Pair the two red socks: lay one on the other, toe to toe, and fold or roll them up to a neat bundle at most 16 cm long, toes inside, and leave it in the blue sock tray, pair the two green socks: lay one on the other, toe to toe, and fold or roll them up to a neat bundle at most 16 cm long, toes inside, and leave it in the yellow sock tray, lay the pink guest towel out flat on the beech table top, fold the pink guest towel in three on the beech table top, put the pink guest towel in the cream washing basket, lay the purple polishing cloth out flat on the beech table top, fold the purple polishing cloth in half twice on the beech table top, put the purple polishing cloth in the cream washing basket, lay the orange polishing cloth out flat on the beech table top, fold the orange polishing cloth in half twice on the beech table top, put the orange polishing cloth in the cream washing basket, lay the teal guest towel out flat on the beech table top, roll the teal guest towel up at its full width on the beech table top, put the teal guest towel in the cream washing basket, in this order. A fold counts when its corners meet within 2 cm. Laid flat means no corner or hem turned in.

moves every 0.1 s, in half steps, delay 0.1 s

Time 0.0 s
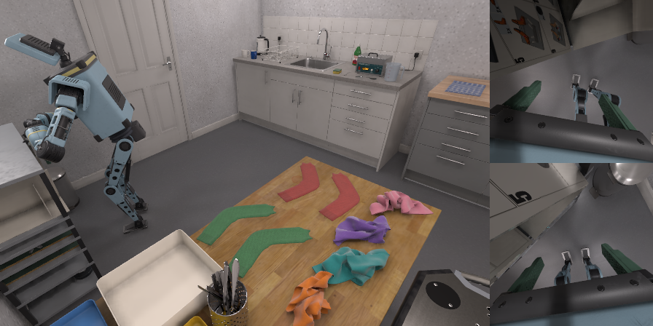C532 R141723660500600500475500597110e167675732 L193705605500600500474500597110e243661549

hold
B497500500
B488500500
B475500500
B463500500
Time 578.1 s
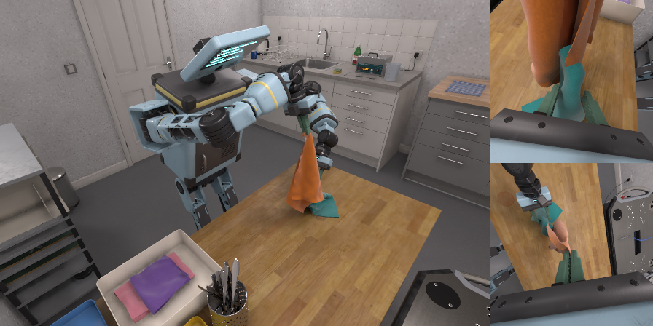C532 R553608466531594485565468432002e478583432 L567683489456573447426504567048e582612588

L511466513483500513500
L512466511483500513503
L512464511485500514500
L509466512486500513500
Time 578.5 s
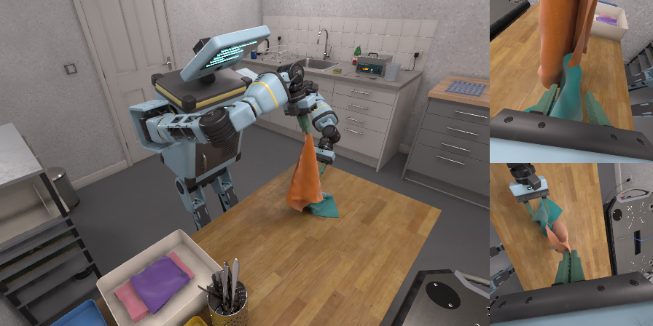C532 R553608466531594485565468432002e478583432 L569675492450561439425505566052e580613595

L505480507491500508500
hold
hold
L501500498
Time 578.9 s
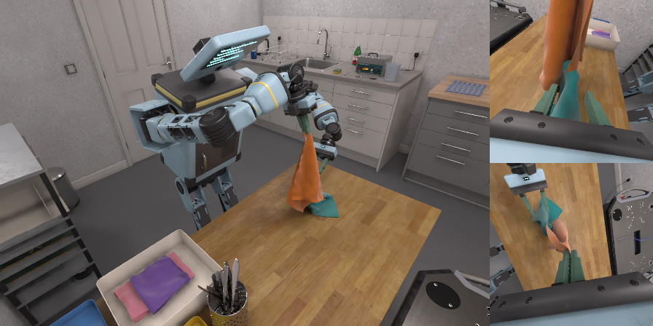C532 R553608466531594485565468432002e478583432 L571671493446554435425504566052e579614598

hold
hold
hold
hold
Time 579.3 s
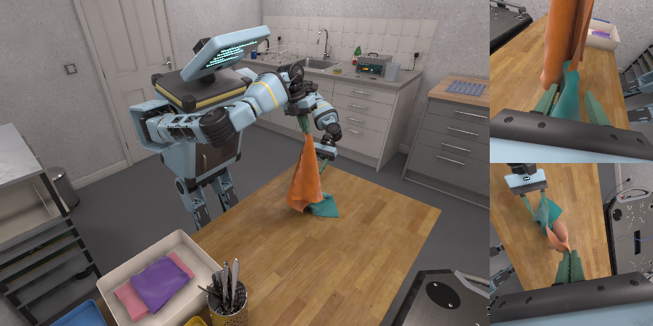C532 R553608466531594485565468432002e478583432 L571671493446554435425504566052e579614598

hold
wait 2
L499494495498510503503e507498481
L498490487496522507500
L498488480497526510495
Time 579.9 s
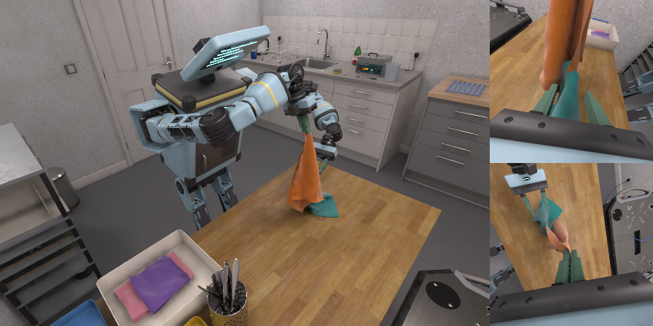C532 R553608466531594485565467432002e478583432 L571670493444553436427504568055e579614597

L497490482497524510494
L497488485497524510500
L499488486497524510500
L499490486498526508500e505524447
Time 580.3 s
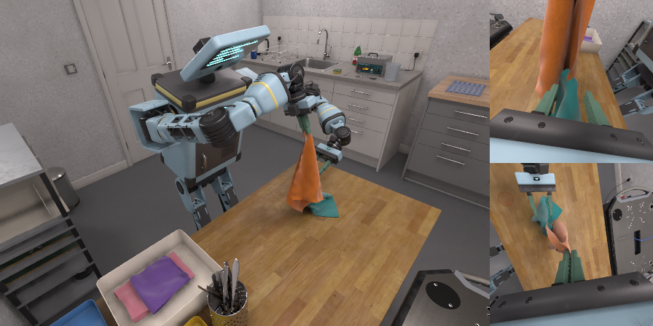C532 R553608466531594485565468432002e478583432 L570668489429547447440501580049e582616586

L497490485497526510497
L497490485497524510507e499530446
L496490486496522507500
L485502489498514503500
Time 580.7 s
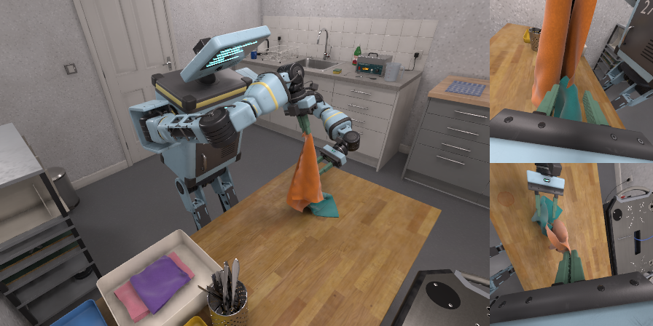C532 R553608466531594485565467432002e478583432 L570665486418540460456500590046e582622575

L475510488499506502500
L470514487
L470514487
L470512487
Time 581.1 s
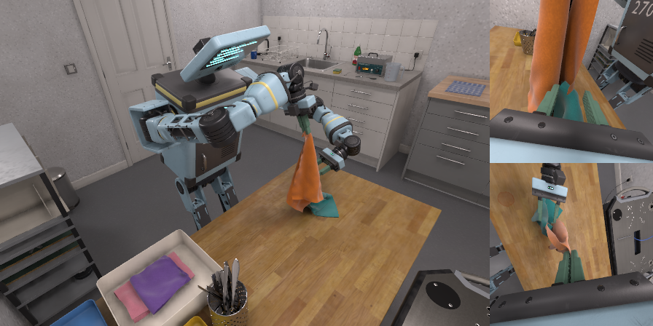C532 R553608466531594485565468432002e478583432 L566666484414538465462500593046e582624570

L468512488
L468514488
L472514488
L483508493
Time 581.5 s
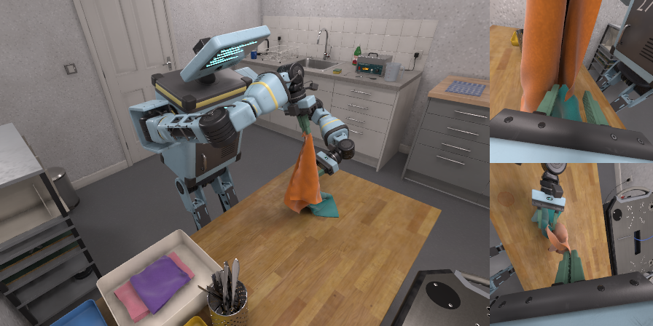C532 R553608466531594485565468432002e478583432 L559670481414538465462500593046e581626570

L495502497
hold
hold
hold
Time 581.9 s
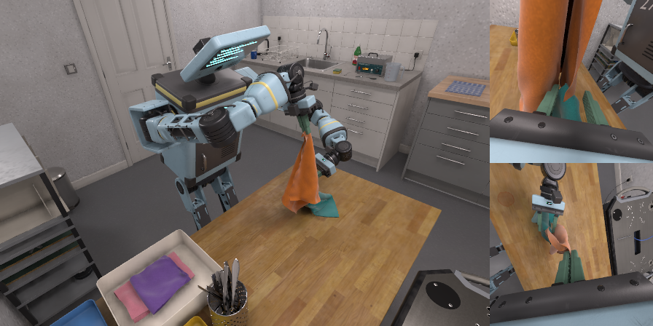C532 R553608466531594485565468432002e478583432 L556671480414538465462500593046e581627570

hold
hold
hold
hold
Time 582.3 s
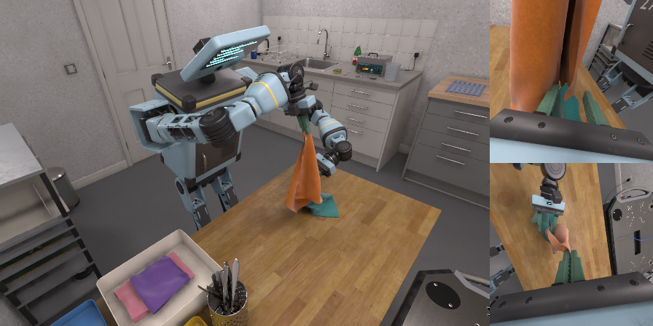C532 R553608466531594485565468432002e478583432 L556671480414538465462500593046e581627570

hold
hold
hold
hold
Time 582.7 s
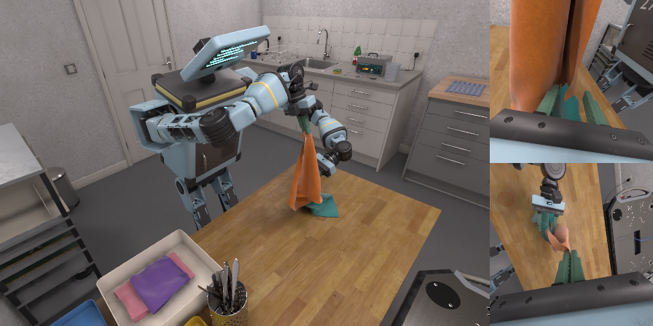C532 R553608466531594485565468432002e478583432 L556671480414538465462500593046e581627570

hold
hold
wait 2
L501500498500500500477
L502500497500500500460
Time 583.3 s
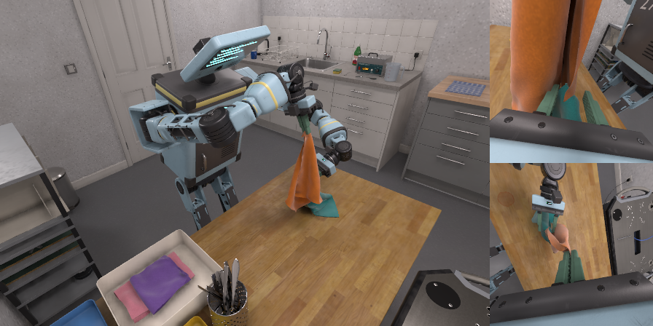C532 R553608466531594485565468432002e478583432 L556671480414538465462500593046e581627570

L500500496500500500460
L500502496500500500490
L501502498500500500493
L500502500500500500493
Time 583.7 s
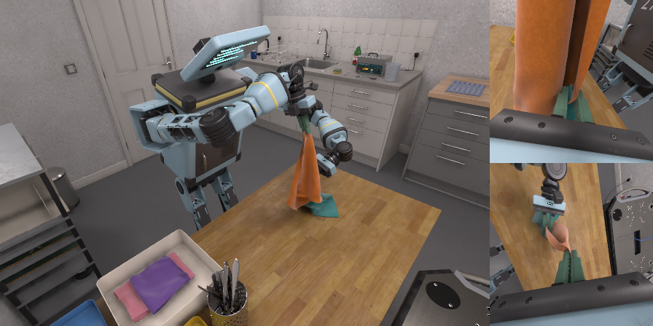C532 R553608466531594485565468432002e478583432 L557671479414538465462500593016e581627569

L500500500500500500495
hold
hold
hold
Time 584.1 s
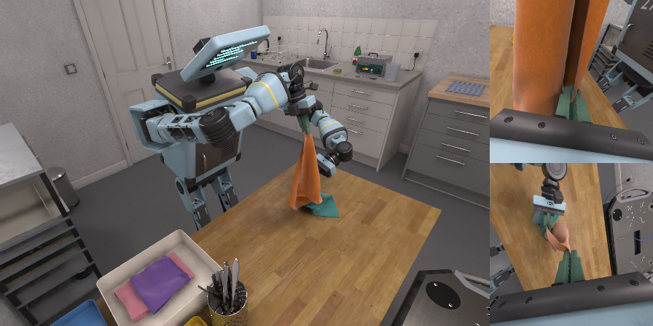C532 R553608466531594485565468432002e478583432 L557671479414538465462500593007e581628569

hold
hold
hold
hold
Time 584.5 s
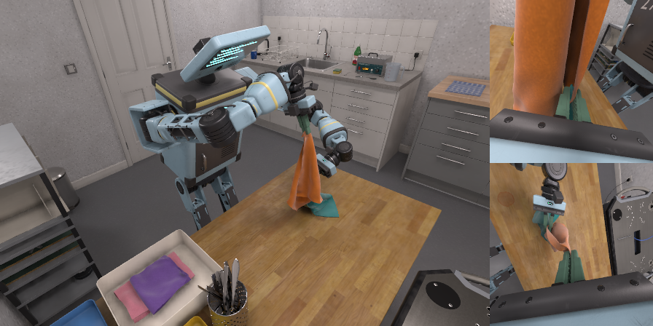C532 R553608466531594485565468432002e478583432 L557671479414538465462500593007e581628569

hold
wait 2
L500500500500500500534
hold
hold
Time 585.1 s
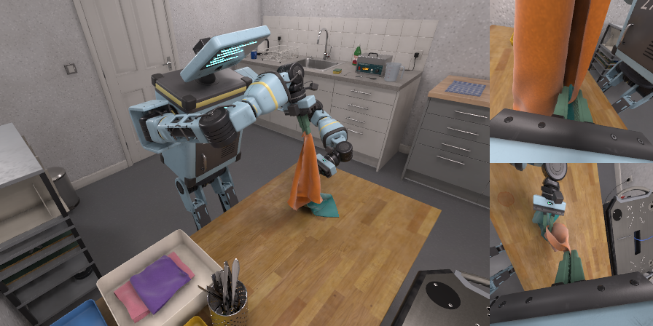C532 R553608466531594485565468432002e478583432 L557671479414538465462500593019e581628569

hold
hold
hold
L503498502
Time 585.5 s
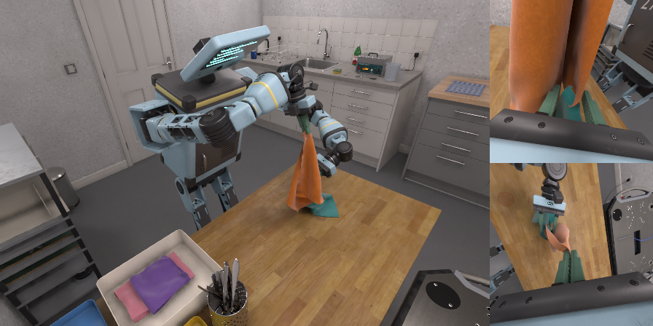C532 R553608466531594485565468432002e478583432 L557671479414538465462500593041e581628569

L509496505
L512494507
L513494510
L514494508
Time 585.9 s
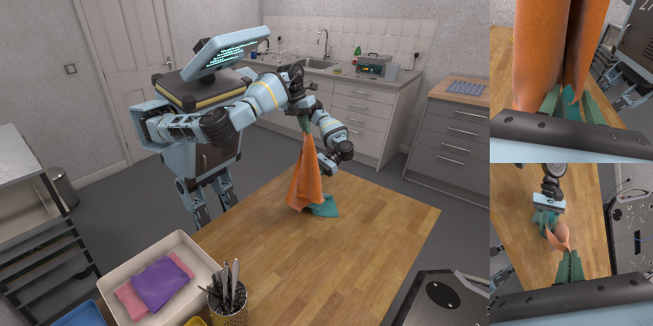C532 R553608466531594485565468432002e478583432 L558670480414538465462500593041e581627569

L514494508
L510494506
hold
hold
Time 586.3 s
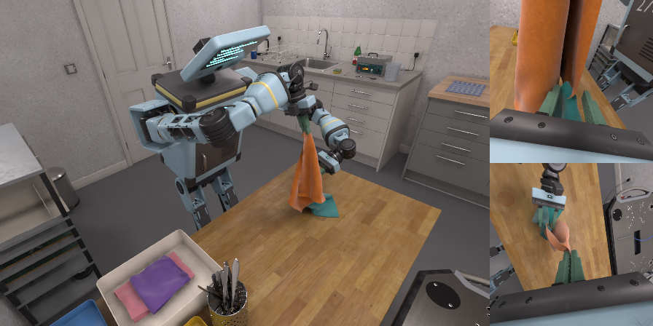C532 R553608466531594485565468432002e478583432 L561669481414538465462500593041e581627570

hold
hold
hold
hold
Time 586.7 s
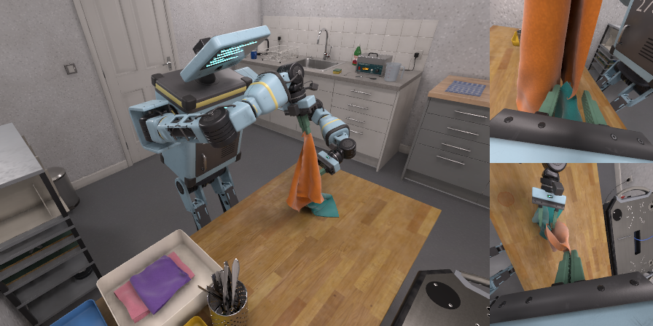C532 R553608466531594485565468432002e478583432 L561669481414538465462500593041e581627570

hold
hold
hold
hold
hold
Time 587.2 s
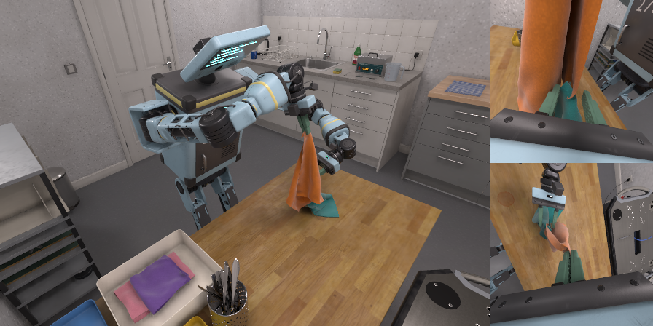C532 R553608466531594485565468432002e478583432 L561669481414538465462500593041e581627570

hold
hold
hold
L506500501503494495505
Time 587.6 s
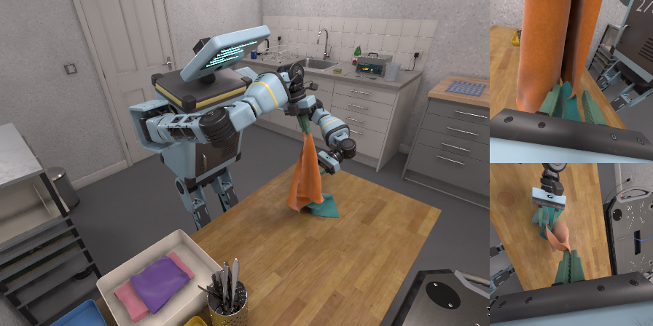C532 R553608466531594485565468432002e478583432 L561669481414538465462500593041e581627570

L512498503507488488504
L518496506509484484500
L518496508511484485500
L519498511511484485500
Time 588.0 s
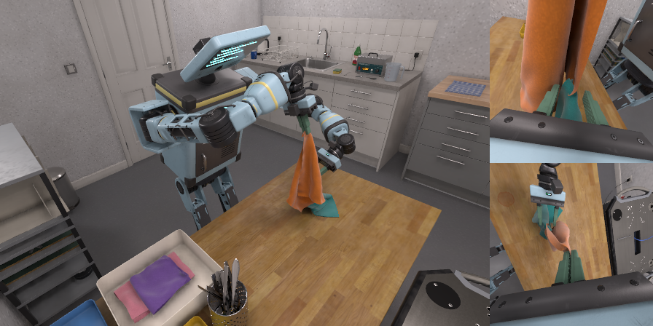C532 R553608466531594485565468432002e478583432 L564668482421547460454499589045e582624574

L521498512509486484503
L521498516509486484500
L520498518509486484505
L515502522509484484500
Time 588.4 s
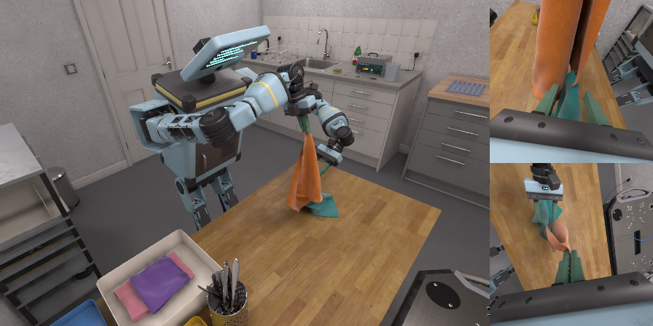C532 R553608466531594485565468432002e478583432 L568668485432558456445498583050e582619581

L511506525509484484500e498474536
L509510524509486484500
L507512520509486484504
L502516517511486485500
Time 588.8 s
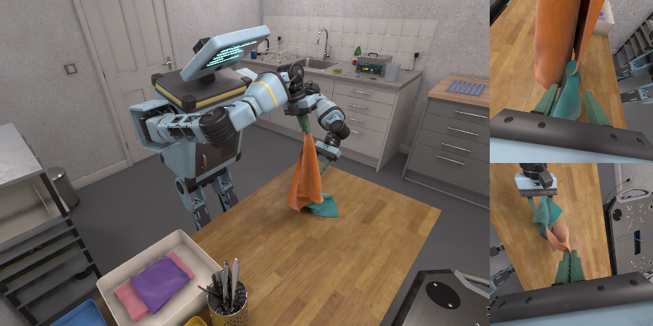C532 R553608466531594485565467432002e478583432 L570669490444569453435500576054e582614588

L499514513508486486500
L499514506509486484500
L499514502508486486500
L501508498505490491500
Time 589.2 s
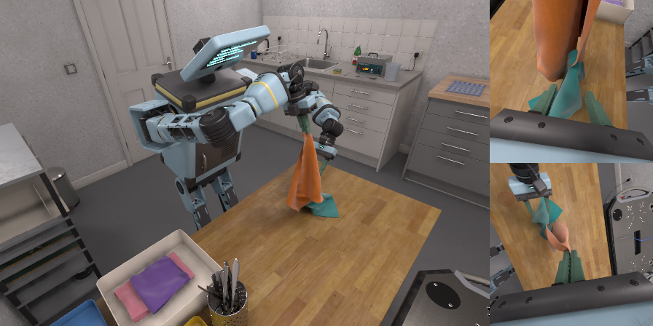C532 R553608466531594485565468432002e478583432 L570672492458577453428503569054e581612592

L500504500502496497504
L500500500
hold
L500500500500500500497
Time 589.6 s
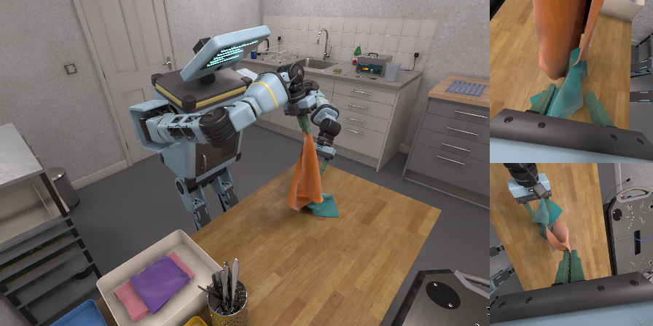C532 R553608466531594485565468432002e478583432 L571673492461579452426504567058e581611593

hold
hold
L494510494
L490520490500500500496
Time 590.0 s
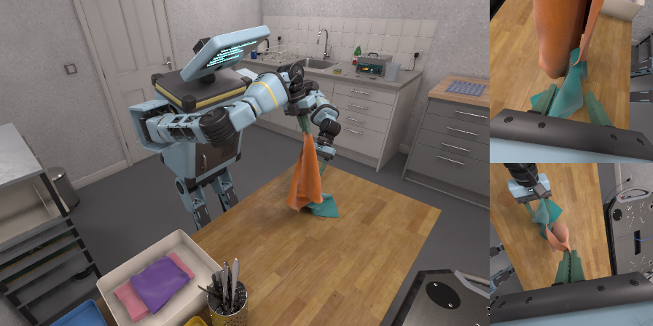C532 R553608466531594485565467432002e478583432 L570673492461579452426504567055e581611593

L486526488
L487524486
L487524486
L489526487502500501496
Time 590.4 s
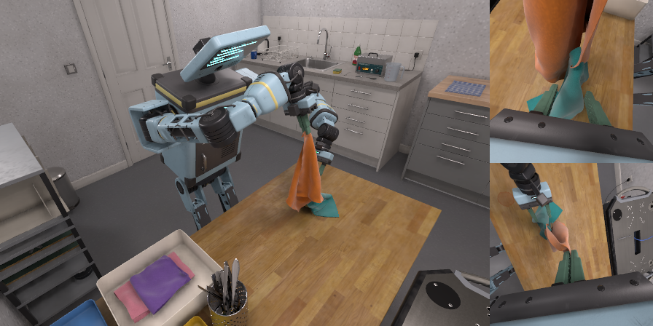C532 R553608466531594485565468432002e478583432 L568679489461579452426504567051e581614590

L489526487
L491524488500500500500
L492514493
L497504498
